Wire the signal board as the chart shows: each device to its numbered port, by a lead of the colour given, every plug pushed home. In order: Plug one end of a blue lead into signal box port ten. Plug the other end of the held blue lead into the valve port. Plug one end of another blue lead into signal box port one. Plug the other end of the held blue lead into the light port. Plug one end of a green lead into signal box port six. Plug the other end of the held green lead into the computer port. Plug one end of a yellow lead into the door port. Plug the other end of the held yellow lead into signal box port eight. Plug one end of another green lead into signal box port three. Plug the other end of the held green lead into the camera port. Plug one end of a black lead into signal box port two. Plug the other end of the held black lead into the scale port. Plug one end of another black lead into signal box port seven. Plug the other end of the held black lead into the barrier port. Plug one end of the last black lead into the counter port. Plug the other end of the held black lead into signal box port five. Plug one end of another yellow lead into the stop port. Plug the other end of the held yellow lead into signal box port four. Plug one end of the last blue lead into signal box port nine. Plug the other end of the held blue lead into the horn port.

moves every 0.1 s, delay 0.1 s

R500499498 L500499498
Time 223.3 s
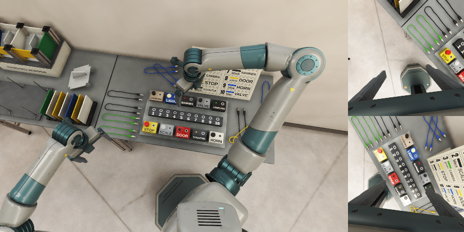C570 R512709357500600500570500571128e595627342 L406723295500600500570500571128e371666218

B500501498
B501503492
B502505484
B503507476
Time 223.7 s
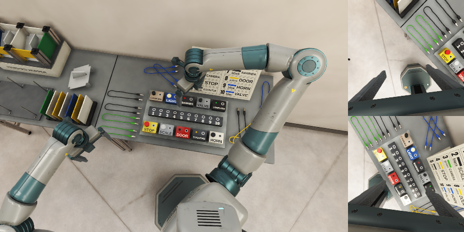C570 R514709356500600500572500570128e596627341 L407723296500600500571500570128e371666219

R500499499 B504510468
B505513461
B507515454
B508517447
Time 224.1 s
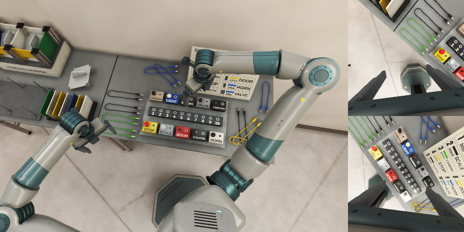C570 R523709355500600500578500562128e603627332 L411723306500600500578500563128e368666231

B508519440
B509521435
B510522430
B511524425
